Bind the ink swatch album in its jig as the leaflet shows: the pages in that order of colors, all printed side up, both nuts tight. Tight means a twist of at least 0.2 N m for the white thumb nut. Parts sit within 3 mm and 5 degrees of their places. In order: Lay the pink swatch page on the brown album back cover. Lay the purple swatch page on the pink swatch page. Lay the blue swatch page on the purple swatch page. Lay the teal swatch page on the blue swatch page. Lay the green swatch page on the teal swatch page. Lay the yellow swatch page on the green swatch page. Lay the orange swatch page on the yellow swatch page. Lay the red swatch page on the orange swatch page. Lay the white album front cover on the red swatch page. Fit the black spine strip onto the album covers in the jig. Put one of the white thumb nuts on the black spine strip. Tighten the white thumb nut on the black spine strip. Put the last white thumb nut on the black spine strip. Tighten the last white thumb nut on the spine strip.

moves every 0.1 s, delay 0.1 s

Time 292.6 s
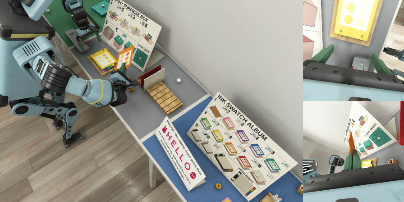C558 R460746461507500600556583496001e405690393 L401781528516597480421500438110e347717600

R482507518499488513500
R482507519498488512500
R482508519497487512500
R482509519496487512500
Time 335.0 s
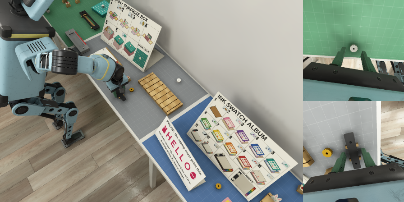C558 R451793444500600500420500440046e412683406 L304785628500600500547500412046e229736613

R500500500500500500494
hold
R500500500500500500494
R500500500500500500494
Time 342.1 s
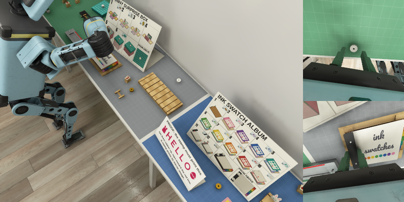C558 R412786520500600500561500421023e439704453 L304785628500600500547500412046e229736613

hold
hold
R500500500500500500523
hold
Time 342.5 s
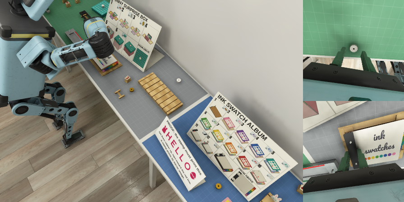C558 R412786520500600500561500421023e439705453 L304785628500600500547500412046e229736613

hold
hold
R500499500
R500495500
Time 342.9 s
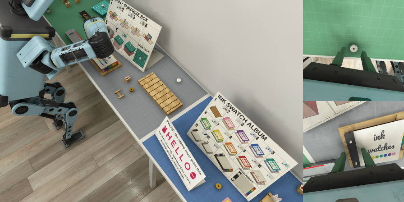C558 R412786520500600500561500421046e439705453 L304785628500600500547500412046e229736613

R501489499e499498496
R504479497
R507471494500498500500
R513472490500492500500
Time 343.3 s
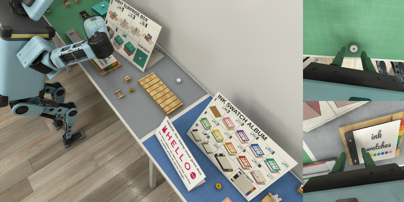C558 R413781519500600500561500421046e438703450 L304785628500600500547500412046e229736613

R518478486499486500500
R520485485499482500500e500505476
R519491486500481500500
R520494486500481500500
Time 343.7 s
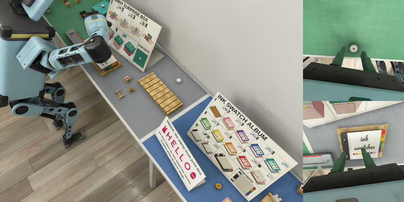C558 R419771514500600500574500433046e437702441 L304785628500600500547500412046e229736613

R520494486500482500500
R521496485500482500500
R523497484500482500500
R526498482500481500500
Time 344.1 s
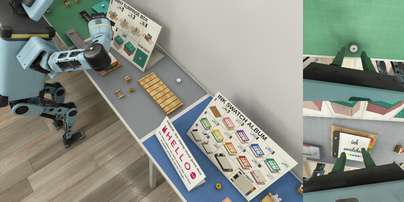C558 R428769508500600500590500456046e437705432 L304785628500600500547500412046e229736613

R528498480500481500500e498512479
R532498477499482499500
R534499476499482499500
R536501475500483500500
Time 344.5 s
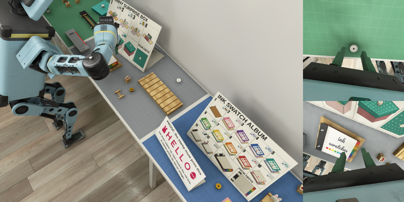C558 R440768500500600500598500482046e435709423 L304785628500600500547500412046e229735613

R538501474500485500500e495513481
R538501473500488500500
R537501473500490500500
R538500474500492499500
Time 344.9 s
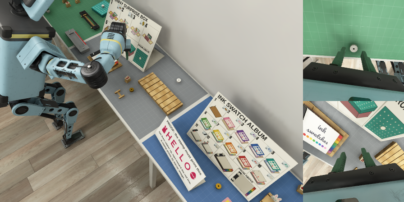C558 R456769488499600500600501504046e433714415 L304785628500600500547500412046e229736613

R537501475499494499500
R534501477
R530502480500498500500
R522501485
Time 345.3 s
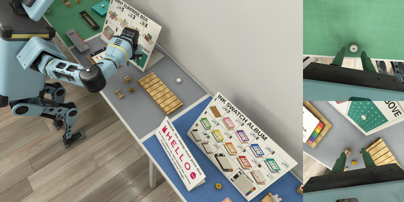C558 R472769478500600500599500513046e432715412 L304785628500600500547500412046e229736613

R514500491
R506500496
hold
hold
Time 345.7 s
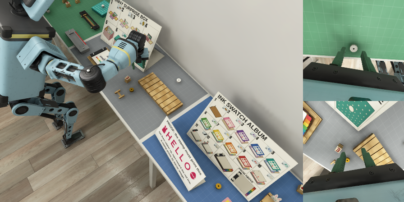C558 R478769473500600500599500514046e432716411 L304785628500600500547500412046e229736613

R500500500
L500500500500499500500
L500502500500497500500
L500505500500494500500
L500509499500490500500
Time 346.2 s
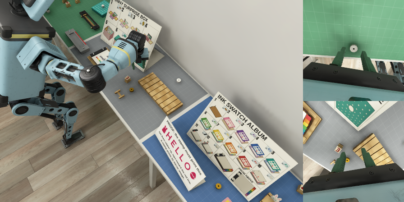C558 R478769473500600500599500514046e432716411 L304785628500600500548500413046e229736613

L500511499500487500500
L500512499500487500500
L500512499500489500500
L500510499500493500500
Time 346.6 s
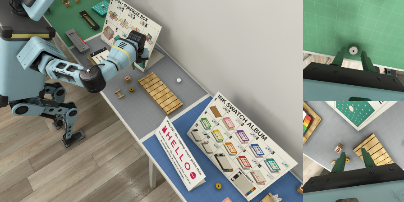C558 R478769473500600500599500514046e432716411 L304790628500600500563500422046e228736613

L501507500
L500503500
hold
hold
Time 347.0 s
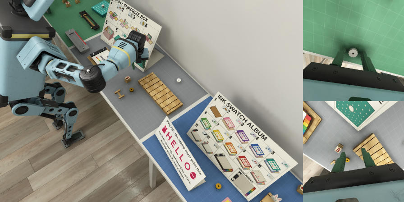C558 R478769473500600500599500514046e432716411 L304793628500600500567500426046e228736613

hold
L500500500500500500493
hold
L500500500500500500493
hold
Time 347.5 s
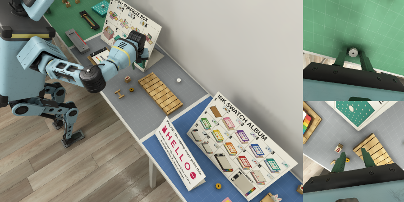C558 R478769473500600500599500514046e432716411 L304793628500600500567500426039e228736613

L500500500500500500493
hold
L500500500500500500493
hold
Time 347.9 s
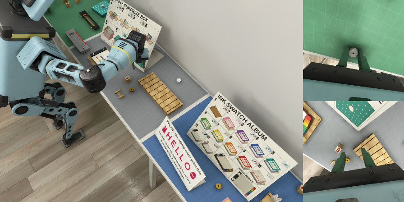C558 R478769473500600500599500514046e432716411 L304793628500600500567500426027e228736613

hold
hold
L500500500500500500493
L500500500500500500504
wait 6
Le500496501
Re501504500
Le502494501
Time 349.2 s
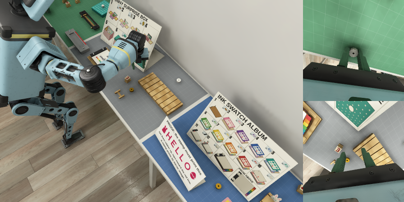C558 R478769473500600500599500514046e432716411 L304793628500600500567500426024e228736613

hold
L500498500e500494501
L500494500
L502488498
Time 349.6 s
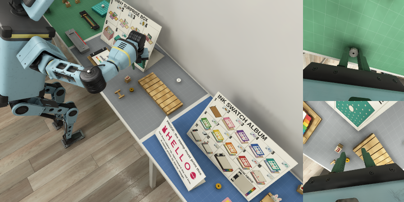C558 R478769473500600500599500514046e432716411 L304792628500600500567500426024e228734613

L505480494
L512474488500499500500
L520472480500497500500
L527475473500493500500
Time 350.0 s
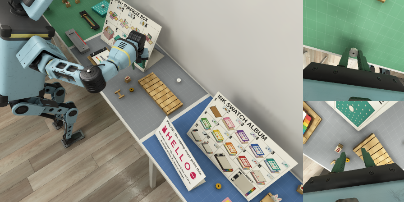C558 R478769473500600500599500514046e432716411 L306785625500600500568500426024e230732614

L532480467500488500500
L534486464499485500500e540492523
L534490464499483500500
L535492463499482500500
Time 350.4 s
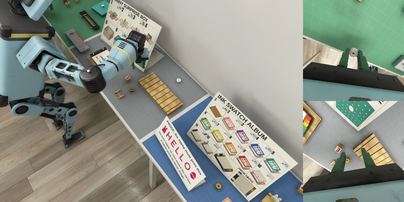C558 R478769473500600500599500514046e432716411 L319776612500600500578500438024e243728623

L535493463500483500500
L534496463500483500500
L535496463500483500500
L535497462499483500500
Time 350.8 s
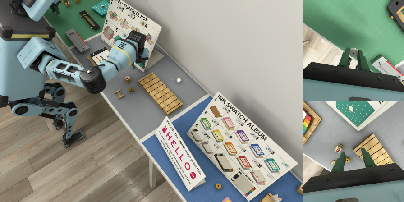C558 R478769473500600500599500514046e432717411 L334773596500600500591501460024e266724630

L535498462499484499500
L534499462500485499500e559488495
L534499463500486500500
L535499462500486500500e557486486
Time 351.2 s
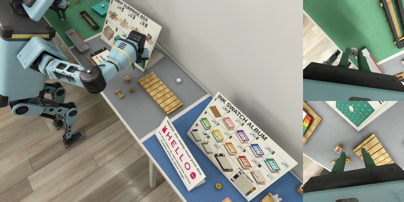C558 R478769473500600500599500514046e432717411 L349772580500600500598501482024e292719631

L534500461499487500500e554485481
L533500461500488499500
L534500462500488499500
L534501462500489499500
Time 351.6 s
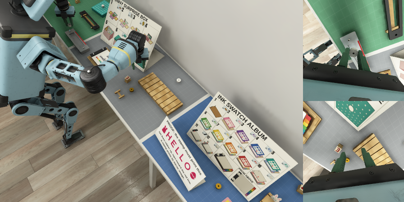C558 R478769473500600500599500514046e432717411 L364772563499600500600501502024e316713623

L534501461499490499500e543495470
L533502461499492500500
L533502461500493500500
L533503461500494499500
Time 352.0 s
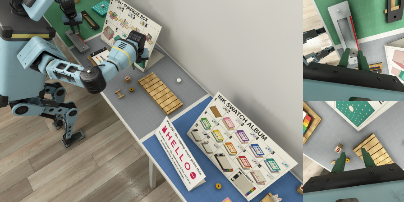C558 R478769473500600500599500514046e432717411 L378772546499600500599501517024e335711610

L534504461500495499500
L533504462500497499500
L531504462
L528504465
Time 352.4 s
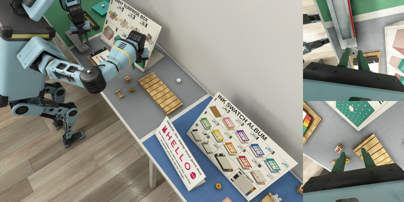C558 R478769473500600500599500514046e432717411 L393774530499600500597500524024e350712593

L524505471
L518504479
L512503487
L507502493499499500500e504506493
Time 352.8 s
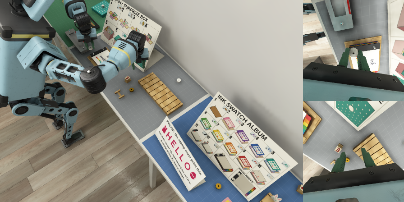C558 R478769473500600500599500514046e432717411 L403776517500600500597500524024e358715579

hold
L500501500500500500500
hold
hold
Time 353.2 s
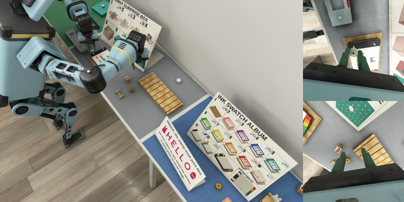C558 R478769473500600500599500514046e432717411 L405776515500600499597500525024e359716577

L501501500
L501503500
L501506500
L501508500
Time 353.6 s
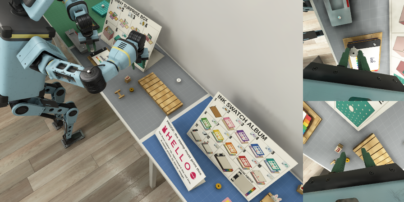C558 R478769473500600500599500514046e432717411 L405777515500600500597500524024e359716577

L501509500
L500509500
L500507500
L500504500
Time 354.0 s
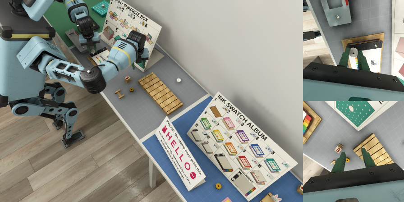C558 R478769473500600500599500514046e432717411 L405781515500600500597500524024e360718577

L500502500
hold
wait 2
L500501500
L500502500
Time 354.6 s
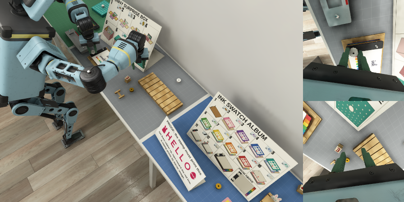C558 R478769473500600500599500514046e432717411 L405782515500600500597500524024e360719577

L500503500
L500503500
L500502500
L500502500
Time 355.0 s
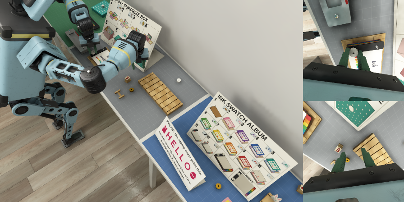C558 R478769473500600500599500514046e432717411 L405783515500600500597500524024e360720577

hold
hold
hold
hold
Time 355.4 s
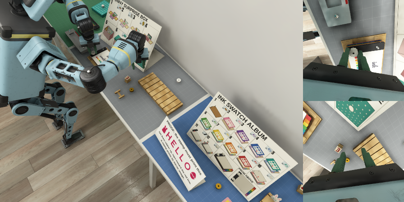C558 R478769473500600500599500514046e432717411 L405784515500600500597500524024e360720577

L500500500
L500501500
L500502500
L500503500
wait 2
L500503500500523500500
L500503500500545500500
L500503500500554500500
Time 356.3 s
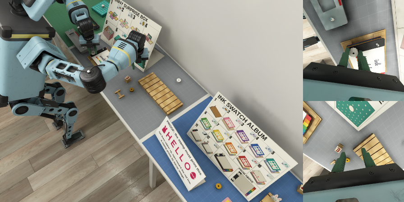C558 R478769473500600500599500514046e432717411 L405784515500600500600500503024e360720577

L500503500500556500500
L500503500500557500500
L500503500500556500500
L500503500500556500500
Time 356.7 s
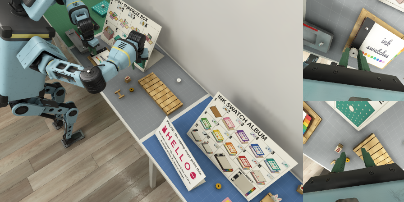C558 R478769473500600500599500514046e432717411 L405784515499600500571500429024e360723577

L500503500500556500500
L500503500500556500500
L500503500500556500500
L500503500500556500500
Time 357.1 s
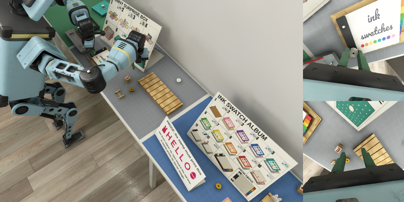C558 R478769473500600500599500514046e432717411 L405784515500600501497501400024e360725577

L500503500500556500500
L500503500500556500500
L500503500500552500500
L500503500500533500500
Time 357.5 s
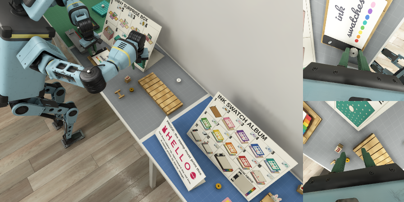C558 R478769473500600500599500514046e432717411 L405784515500600501425501434024e360726577

hold
hold
hold
L500503500500521500500
